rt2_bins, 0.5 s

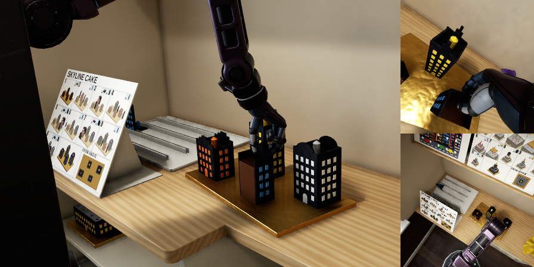R 84 -598 125, 1 22 -97, -13 -97 -22, 23, tips 13 22 104, 20 58 105, 5 57 105, -9 34 55, -18 32 50. Base. Camera -722 -57 486, 86 -41 -31, -45 -89 -8

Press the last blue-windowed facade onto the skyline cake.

0 129 125 183 115 122 124 187 128 129 128 128 127 128 128 127 128 128 128 128 128 128 128 128 128 128
